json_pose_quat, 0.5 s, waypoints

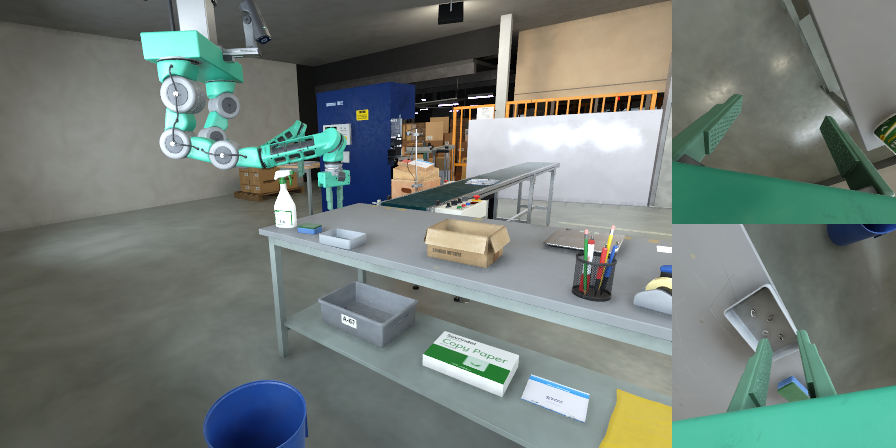R 500 -240 835, 0 0 -100, -83 -55 0, 32. L 321 494 897, 0 0 -100, 0 -100 0, 104. Base. Camera 496 -1540 1102, 0 97 -24, 100 -1 -4
{"right": {"position": [0.500, -0.240, 0.835], "rotation": [0.002, -0.881, 0.472, 0.002], "gripper": 0.032}, "left": {"position": [0.321, 0.494, 0.897], "rotation": [0.000, -1.000, 0.000, 0.000], "gripper": 0.104}, "base": [0.000, 0.000, 0.000]}

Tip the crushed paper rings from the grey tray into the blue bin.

{"right": {"position": [0.504, -0.241, 0.793], "rotation": [-0.002, -0.937, 0.348, -0.001]}}
